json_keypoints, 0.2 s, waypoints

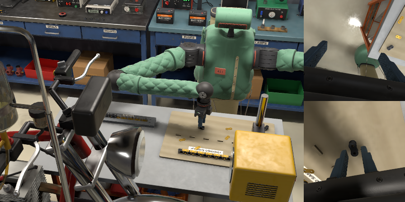R 609 -143 47, 0 0 -100, -93 38 0, 28. L 647 427 279, 0 0 -100, 0 -100 0, 110. Base. Camera 2142 -201 1342, -79 -11 -60, -12 99 -1
{"right": {"points": [609.1, -143.4, 166.8, 631.7, -152.5, 46.9, 586.8, -134.2, 46.8]}, "left": {"points": [646.7, 426.9, 398.9, 646.5, 361.7, 279.0, 646.5, 491.7, 278.8]}, "base": [0.0, 0.0, 0.000]}

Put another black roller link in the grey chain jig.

{"right": {"points": [609.2, -144.7, 167.6, 631.6, -153.6, 47.6, 586.8, -135.4, 47.6]}, "left": {"points": [647.1, 426.9, 398.7, 647.0, 361.8, 278.8, 647.0, 491.8, 278.7]}, "base": [0.0, 0.6, 0.000]}
